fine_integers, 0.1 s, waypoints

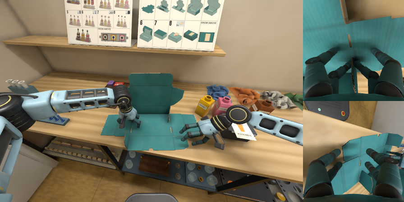R 364 -176 42, 0 62 -79, 0 79 62, 58, tips 18 -37 131, 19 37 131, -19 37 131, -19 -37 132. L 468 113 19, 12 -2 -99, 14 99 0, 77, tips 19 48 131, 19 -44 131, -19 -7 130, -19 7 130. Base. Head 0 43. Camera 132 -2 497, 73 0 -68, 0 -100 0
36437,-17629,4219,34,-29651,-10262,5786,1842,-3692,13088,1857,3714,13143,-1857,3705,13089,-1857,-3713,13160,46792,11275,1898,2146,30167,-153,7652,1864,4838,13103,1857,-4434,13089,-1857,-717,13007,-1857,736,12997,0,0,0,-19,7501

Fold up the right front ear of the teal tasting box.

36699,-17511,3972,-50,-29737,-10077,5717,1842,-3693,13085,1857,3736,13163,-1857,3769,13088,-1857,-3717,13154,46814,11394,451,2196,30194,-93,7679,1880,4875,13232,1857,-4558,13151,-1857,113,12674,-1857,-191,12693,2,-24,-7,-192,7522
